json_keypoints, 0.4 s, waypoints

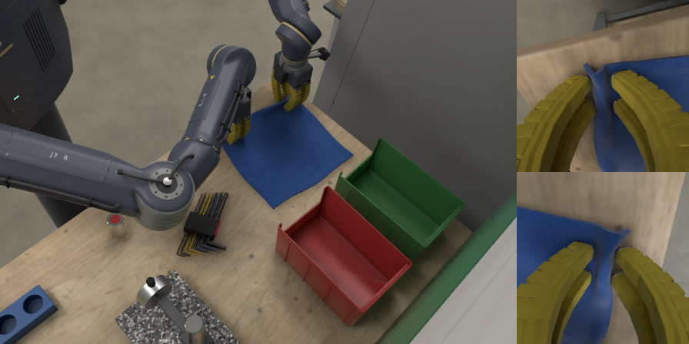R 441 203 906, 1 0 -100, -86 51 -1, 20. L 536 360 907, 1 0 -100, 86 -51 1, 18. Camera 729 -487 1929, -15 51 -85, 93 37 6
{"right": {"points": [440.0, 203.1, 1026.5, 458.1, 192.4, 906.7, 423.9, 212.7, 906.3]}, "left": {"points": [535.7, 360.7, 1026.6, 552.7, 350.6, 906.7, 520.0, 370.0, 906.4]}}

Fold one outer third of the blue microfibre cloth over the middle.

{"right": {"points": [440.7, 203.0, 1023.0, 452.9, 195.2, 903.0, 428.3, 209.6, 903.0]}, "left": {"points": [535.9, 361.1, 1024.3, 546.7, 354.5, 904.3, 525.4, 367.4, 904.2]}}
